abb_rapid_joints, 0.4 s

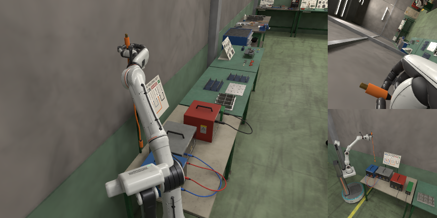R joints 3 2 52 -51 42 120, 695 -100 977, 96 20 18, 21 -97 -7, 6, tips 25 47 154, 25 84 155, 9 64 89, -14 61 80, -31 59 72. Torso joints 559. Base. Camera -429 299 1318, 75 -40 -52, -49 -87 -3
MoveAbsJ [3.1,2.1,52.2,-50.9,42.0,120.5], vmax, fine, tool0;
g_MoveTo 6.4;
Set_thumb [24.6,46.5,153.9];
Set_index [25.4,84.5,155.5];
Set_middle [9.2,63.9,88.5];
Set_ring [-14.5,60.9,79.7];
Set_little [-31.3,59.3,72.3];
Set_torso [558.9];
Set_base [0.0,0.0,0.0];

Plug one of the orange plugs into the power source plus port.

MoveAbsJ [3.1,2.0,52.2,-50.8,42.1,120.3], vmax, fine, tool0;
g_MoveTo 0.0;
Set_thumb [27.7,66.4,145.2];
Set_index [29.0,65.5,145.5];
Set_middle [9.3,64.0,88.4];
Set_ring [-14.7,61.2,79.3];
Set_little [-30.6,59.3,72.3];
Set_base [-23.2,-27.7,1.0];
